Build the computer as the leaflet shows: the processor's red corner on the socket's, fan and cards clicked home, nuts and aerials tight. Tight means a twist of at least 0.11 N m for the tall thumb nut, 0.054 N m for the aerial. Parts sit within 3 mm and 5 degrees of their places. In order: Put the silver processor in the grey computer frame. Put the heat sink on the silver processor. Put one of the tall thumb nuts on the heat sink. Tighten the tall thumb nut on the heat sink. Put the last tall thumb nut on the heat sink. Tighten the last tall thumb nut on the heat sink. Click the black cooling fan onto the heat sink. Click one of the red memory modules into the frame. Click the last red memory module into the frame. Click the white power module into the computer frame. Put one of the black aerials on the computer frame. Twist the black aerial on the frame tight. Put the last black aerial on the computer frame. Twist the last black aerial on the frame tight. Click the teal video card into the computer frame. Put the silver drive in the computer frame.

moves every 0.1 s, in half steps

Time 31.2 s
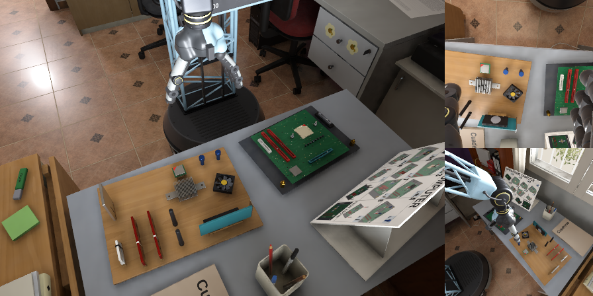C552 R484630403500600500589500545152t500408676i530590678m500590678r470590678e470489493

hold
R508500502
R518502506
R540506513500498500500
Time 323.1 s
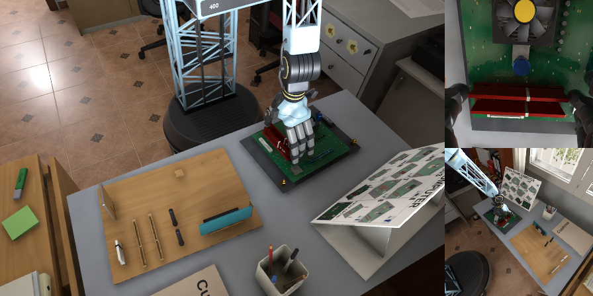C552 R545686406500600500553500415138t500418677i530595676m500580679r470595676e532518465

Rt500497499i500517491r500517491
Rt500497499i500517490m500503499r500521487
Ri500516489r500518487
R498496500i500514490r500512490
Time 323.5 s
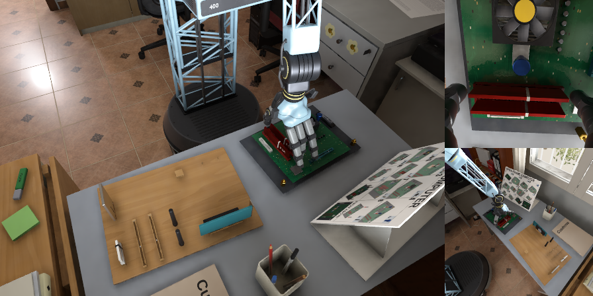C552 R545686406500600500553500415144t500415676i530616664m500583678r470618663e532518464

R498484500t500498500i500510492r500508493
R500468500i500506495r500505496
R500448502
R500438502
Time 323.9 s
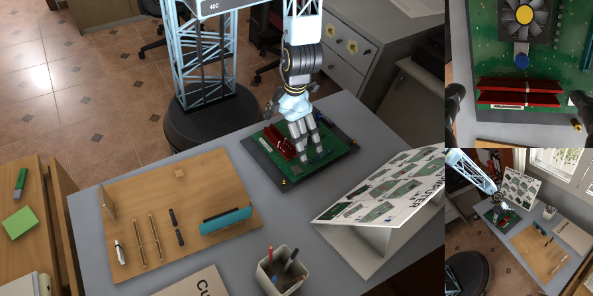C552 R545681406500600500553500415146t500414676i530624658m500584678r470625657e531514468

R500454500
hold
R500500500
hold
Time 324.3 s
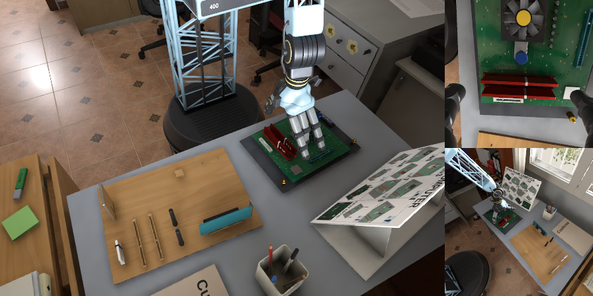C552 R545675406500600500553500415147t500413676i530624657m500584678r470625657e530511471

R500498500
hold
hold
R500500498
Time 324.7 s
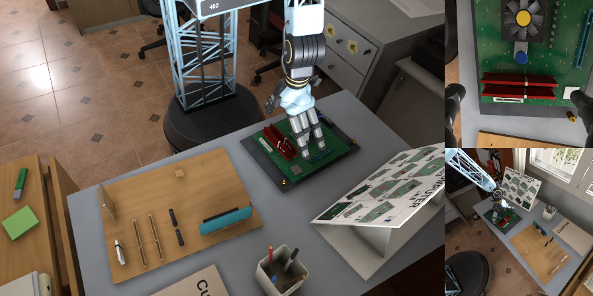C552 R545675406500600500553500415147t500413676i530624657m500584678r470625657e530511471

hold
hold
hold
R492494494t500502500m500499500
R480486484500502500500t500506500m500495500
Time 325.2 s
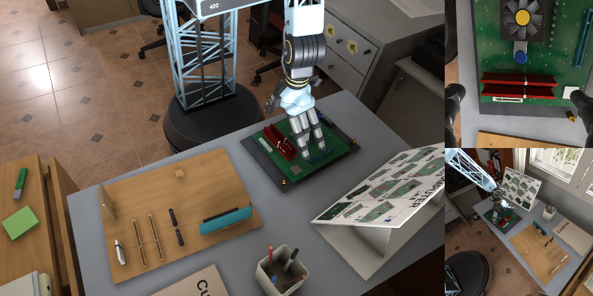C552 R545675406500600500553500415146t500414676i530624657m500584678r470625657e529511471

R461474471t500509500m500492500
R447466461498502498500t500510500m500490500
R437460453498502498500t500508500m500490500
R435460452498504500500t500507500m500490500
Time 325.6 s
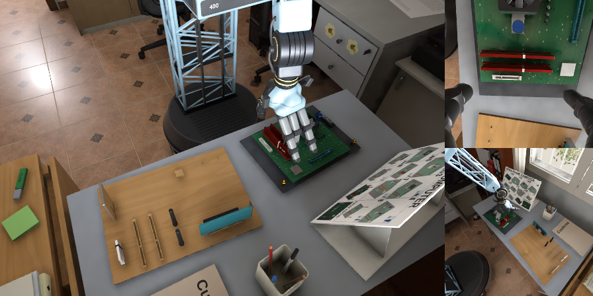C552 R535668399501600499551499414124t500425676i530624657m500572678r470625657e522508470

R435466448498504500500t500506500m500489500
R433474446t500506499m500489499
R427484444498502498500t500507499m500489500
R425492444498504498500t500508499m500489500
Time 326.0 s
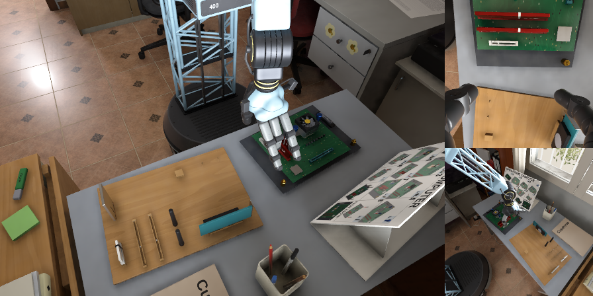C552 R521662388501600498550498413103t500432676i530624657m500558678r470625657e514508467

R425496440t500508500m500489500
R424496436498504500500t500509500m500489500e469522469
R425496438496504500500t500509500m500495500
R427496440496504498500t500509500m500496500
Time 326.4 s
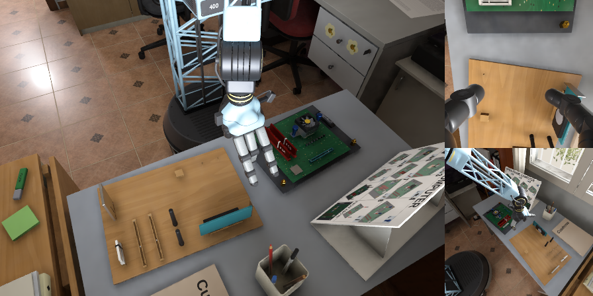C552 R507662377502600497547497412083t500440676i530624657m500547678r470625657e507512461

R427496442t500509500
R427498440496504498500t500509500
R431498440t500502500m500494500
R431496440496504500500t500509499i500495504m500482497r500497502
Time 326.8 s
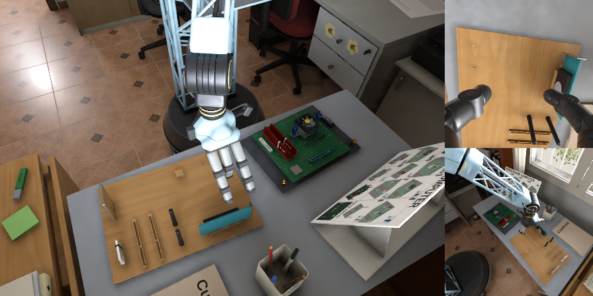C552 R491661363503600495545494411070t500450676i530624657m500544678r470625657e498518455

R429498440t500502500i500500499m500501500r500500499
R429502442496504500500t500503500i500501499m500506501r500501499
R431502440496504498500
R431498440
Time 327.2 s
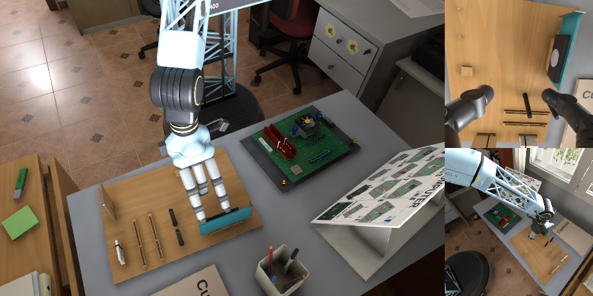C552 R478661352503600494543493410065t500453676i530624657m500542678r470624657e490525448

R429498438496504498500m500501500
R427500440
R425500442496504500500
R425498444496504500500
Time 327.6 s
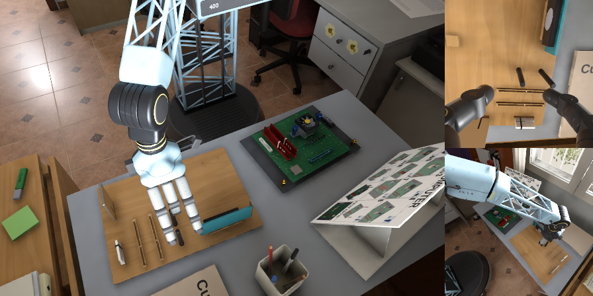C552 R461661338504600492541491409066t500454676i530624657m500544678r470625657e481535442

R427498444
R427500444496502498500
R427504442
R427506444496502500500
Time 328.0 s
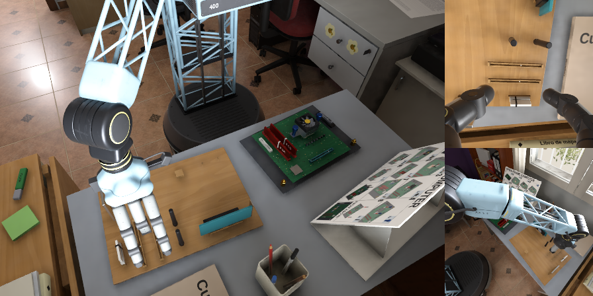C552 R448660328505599491539489409066t500454676i530624657m500544678r470625657e471547437

R429508444498504500500
R429514448
R443530457
R459548469496500500500
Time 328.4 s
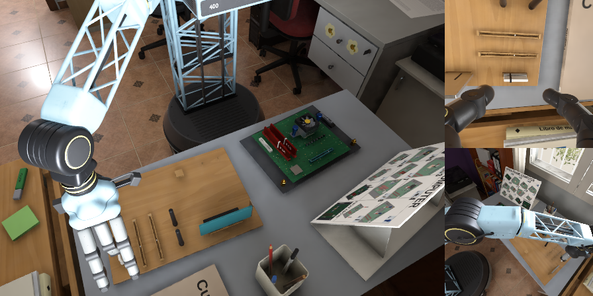C552 R432664317505599490537489408066t500454676i530624657m500544678r470625657e461567431

R482566482
R492574492
R500564498
R500544500
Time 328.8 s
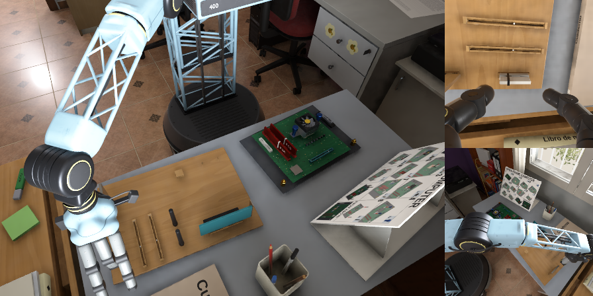C552 R429677314505599489538488408066t500454676i530624657m500544678r470624657e459580429

R500534500
R500538502
R500538500
R500528500
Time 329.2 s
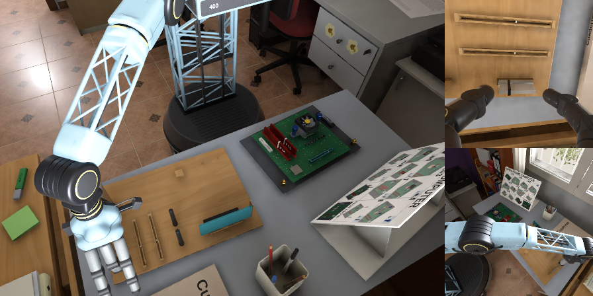C552 R429684314505599489538488408066t500454676i530624657m500544678r470624657e459584429

R500522500
R500518500
R498510500
hold
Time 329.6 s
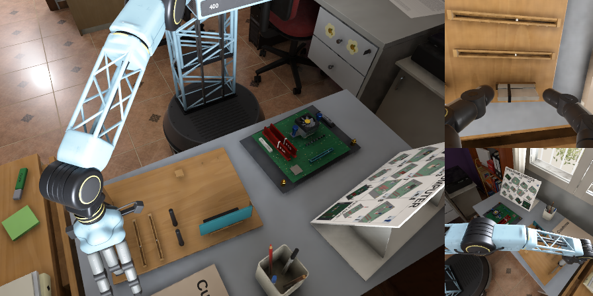C552 R429689314505599489538488408066t500454676i530624657m500544678r470624657e458587428

hold
hold
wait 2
R500498502
hold
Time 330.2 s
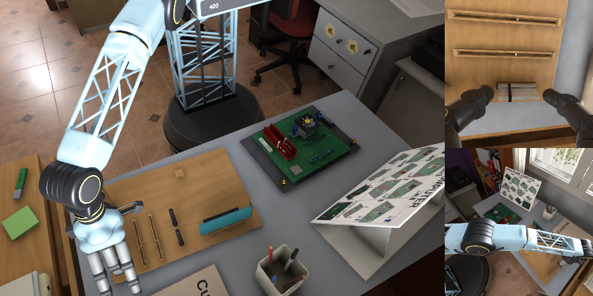C552 R429688314505599489538488408066t500454676i530624657m500544678r470624657e458586428

hold
hold
R502500500t500502500m500498500
R504498500t500505500m500494500
Rt500508500m500491500
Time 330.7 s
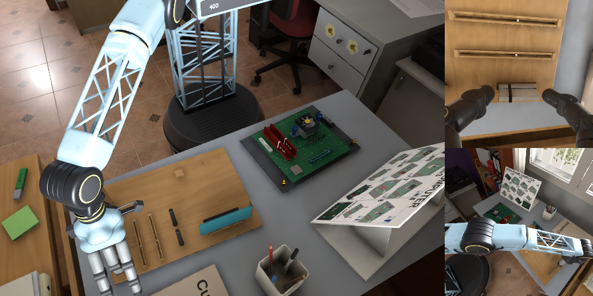C552 R429688315505599489538488408063t500455676i530624657m500542678r470624657e458586428

Rt500511500m500494500
Rt500505500m500494500
Rt500501500m500498500
Rt500508498i500497503m500484496r500497503
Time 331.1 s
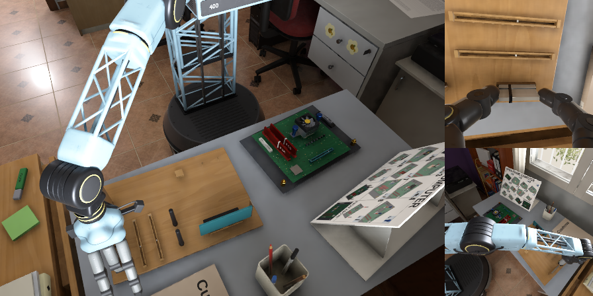C552 R429688315505599489538488408051t500461676i530624657m500536679r470624657e459585428

Rt500518495i500493506m500471490r500493506
Rt500526492i500493506m500462485r500493506
Ri500492506m500464486r500492506
Rt500526492i500492506m500463486r500492506
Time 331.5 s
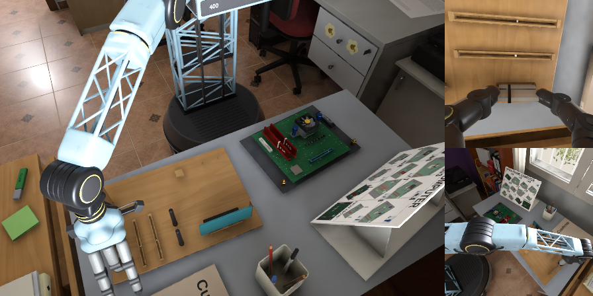C552 R429688314505599489538488408047t500462676i530617663m500533677r470617664e459586428

Rt500526492i500492506r500492506
Ri500492505r500492505
R500496500i500492505r500492505
R500494500i500492505r500494504
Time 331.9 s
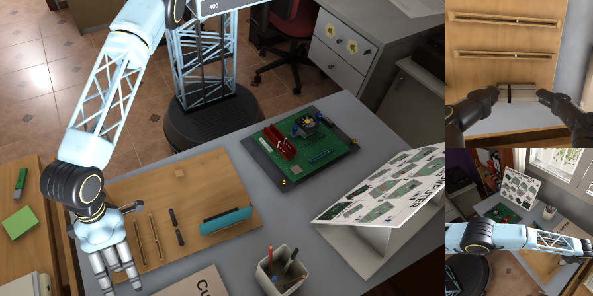C552 R429688314505599489538488408047t500463675i530608670m500533677r470608670e459586428

R500490500i500492504r500493504
R502486500r500496502
R502480500
R502476502i500496502r500498501
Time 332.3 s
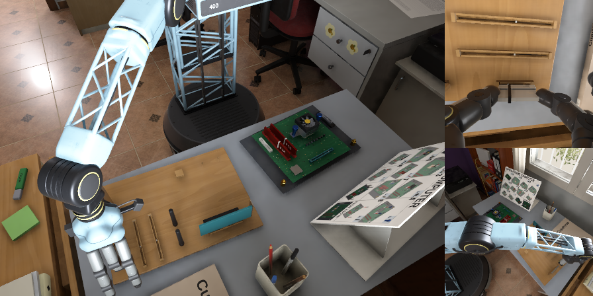C552 R430685314505599488538488408047t500463675i530599674m500533677r470601674e459583429

R500472502
R500466500
R500444498
R502424500
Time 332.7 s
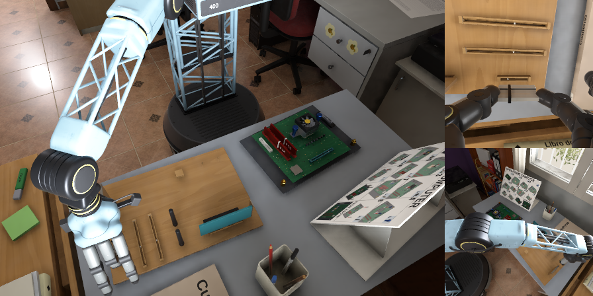C552 R430678314505599489538488408047t500463675i530595676m500533677r470599675e459579429

R506410504e514446508
R514416510
R535440523
R551462539502498500500
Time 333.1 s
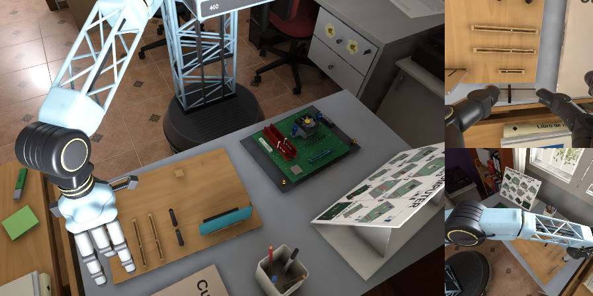C552 R433662316505599488537487408047t500463675i530595676m500533677r470599675e463565432

R569484554502496500500
R577494560502496500500
R580500564502496500500
R578500564500496500500
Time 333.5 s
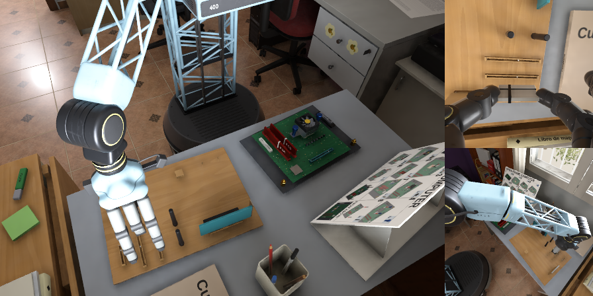C552 R448660328505599489540488409047t500463675i530595676m500533677r470599675e472545438

R580502564502496500500
R578502564502496500500
R582502564502496500500
R580500564
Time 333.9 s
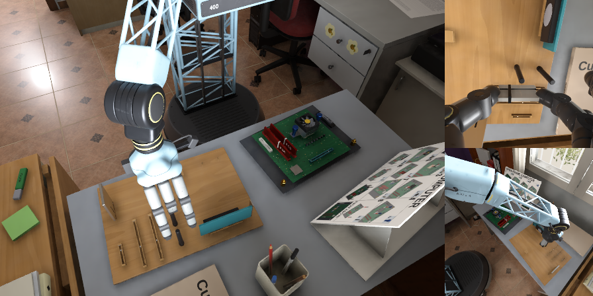C552 R464661341505599489542488410047t500463675i530595676m500533677r470599675e481531445

R579496562502496500500
R577496562
R576498564502496500500e543454533
R576498564500496500500
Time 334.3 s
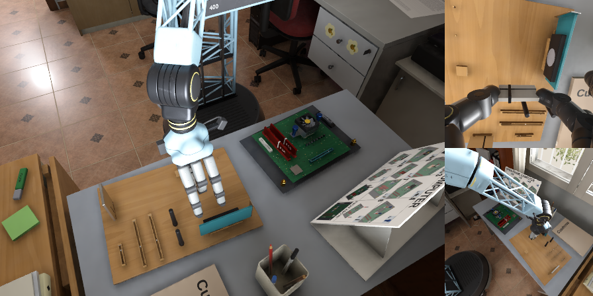C552 R480661354505599489544488411047t500463675i530595676m500533677r470599675e490521452

R576498564500496500500
R576502566502496500500
R574506568502496500500
R572510570502496500500
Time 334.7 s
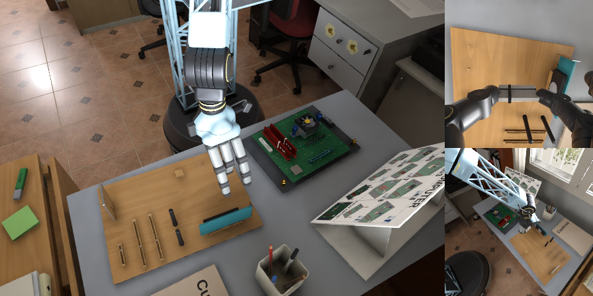C552 R495661367505599489547488413047t500463675i530595676m500533677r470599675e497513459

R568512572
R568512574502496498500
R570512572
R570510570500496500500
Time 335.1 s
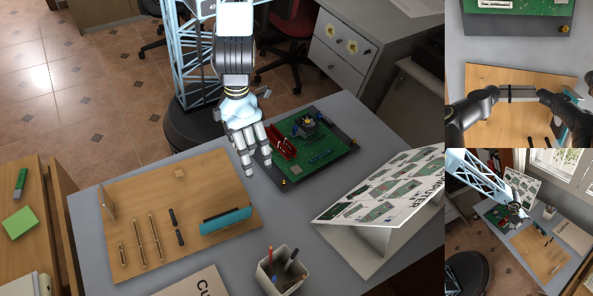C552 R509664382506599489549488414047t500463675i530595676m500533677r470599675e503508465

R574512570
R572514570502496500500e545486529
R566518566502496500500
R561524561
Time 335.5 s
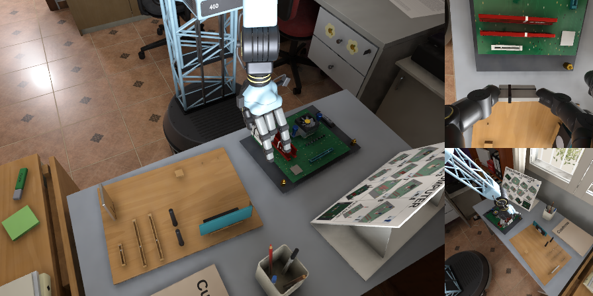C552 R524667396506599490551488415047t500463675i530595676m500533677r470599675e512505471

R549538549500498500500
R535550533
R516550516
R506538506
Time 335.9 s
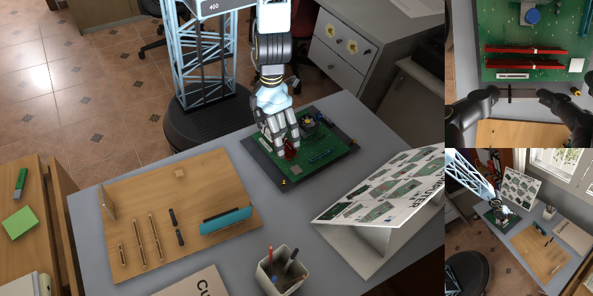C552 R532676403506599490552488415047t500463675i530595676m500533677r470599675e517508469

R500526502
R500520502
R500516502
R500510502
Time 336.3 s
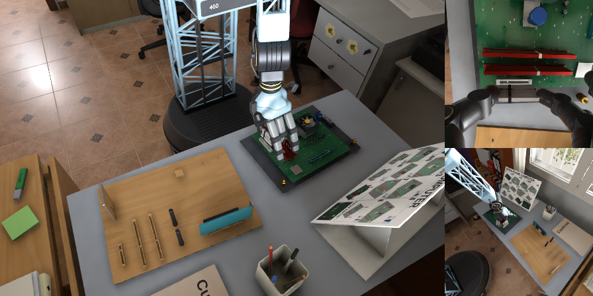C552 R532680403506599490552488415047t500463675i530595676m500533677r470599675e518511466

R498506500
hold
R500500500
hold
hold
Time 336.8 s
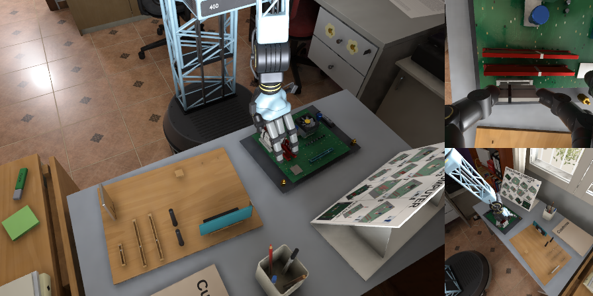C552 R532681403506599490552488415047t500463675i530595676m500533677r470599675e517511466

R500502500502498502500t500526492i500499500m500464487r500499500
R500506502504498502500
R502510502r500498500
R500510502r500497501
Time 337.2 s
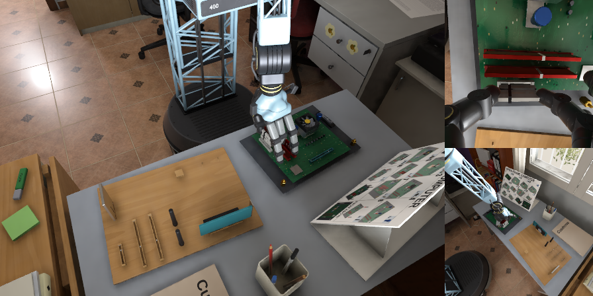C552 R532682404506599491553490416047t500463675i530594676m500533677r470597675e518512465

hold
R498502502
hold
R500500500
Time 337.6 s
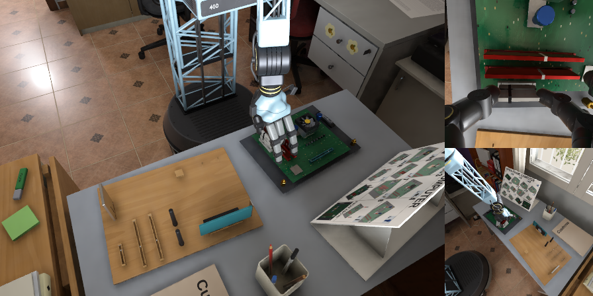C552 R532683404506599491552490416047t500463675i530594676m500533677r470595676e518513464

hold
hold
R498500500
R498502498
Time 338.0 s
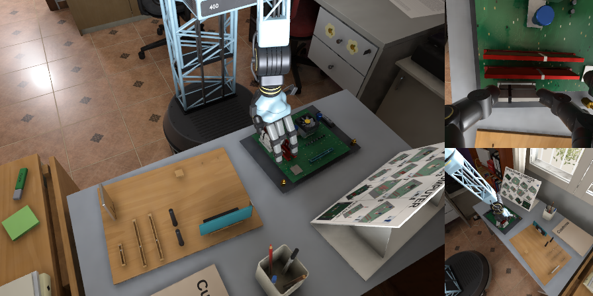C552 R532683404506599491552490416047t500463675i530594676m500533677r470595676e518513464

R498504498
R500506500
R500508500
R500508500
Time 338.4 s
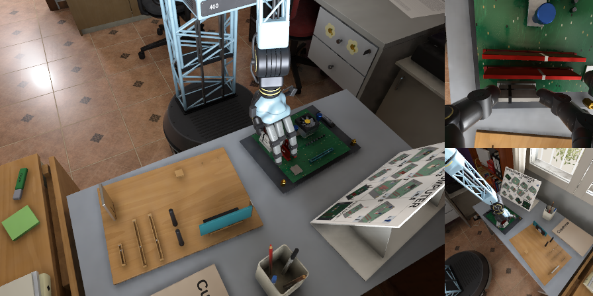C552 R531684404506599491552490415047t500463675i530594676m500534677r470595676e518513464

hold
hold
hold
R502506502
R502508502
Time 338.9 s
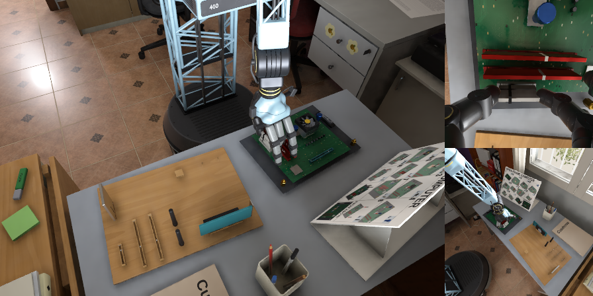C552 R531684404506599491552490415047t500463675i530594676m500534677r470595676e518514463

R500512502
R500514502
R500516502
R500518502
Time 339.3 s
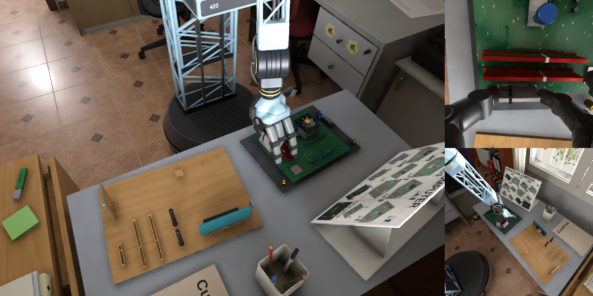C552 R532685404506599491552490415047t500464675i530595676m500534677r470595676e518514463

R500520502
R500518502
Rt500524493m500462486
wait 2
R500512502
R500508502
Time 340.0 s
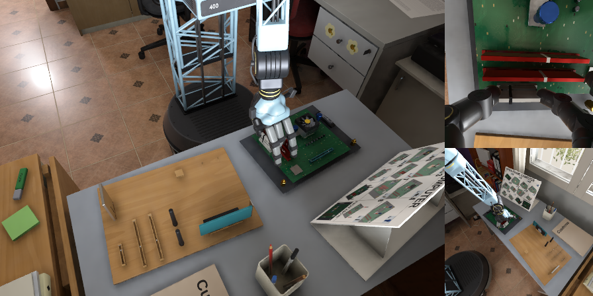C552 R531686404506599491552490415047t500464675i530596676m500534677r470595676e518514462

R500504504
R500502504
hold
R500502502
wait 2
R500500504t500519495m500469490r500499501
Rt500516497m500474493
R500498502t500513497m500478494
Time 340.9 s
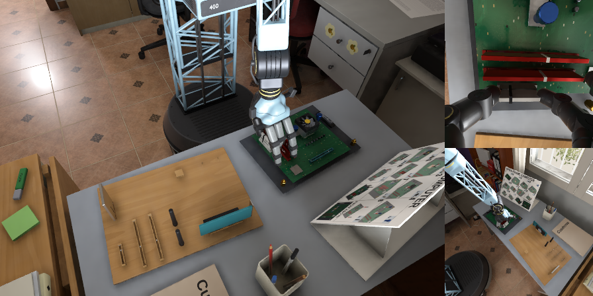C552 R532686404506599491552490415047t500464675i530596676m500534678r470595676e518514463

R502496502t500511498m500481495r500499500
R502494502t500510498m500483496
R500494502t500509498m500484496
R500494502t500508498m500485496
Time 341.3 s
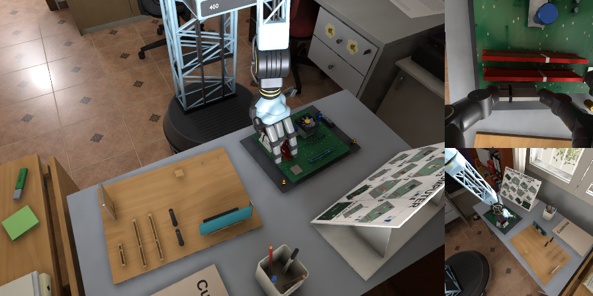C552 R532685404506599491552490415048t500463676i530595676m500535678r470594677e518514463

R500492502m500486496
Rm500487497r500501500
Rt500507499
hold
Rm500487497
R500496500t500505499m500490498
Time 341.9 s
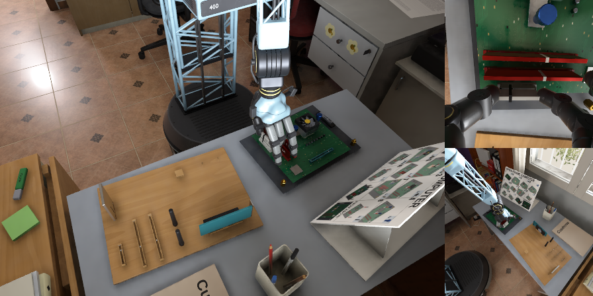C552 R532685404506599491552490415049t500463676i530595676m500535678r470595677e518513463

Rt500502499m500497499
Rt500500499m500501500
Rt500499500
Rm500501500
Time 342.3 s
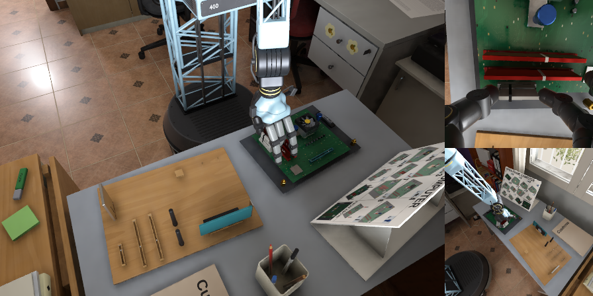C552 R532684404506599491552490416053t500461676i530595676m500537678r470595677e518513464

Rt500499500m500501500
Rt500497500m500503500
Rt500493500i500510495m500506500r500510495
Ri500519489m500507500r500517491
Ri500520488r500522486
Ri500518488m500502500r500518487
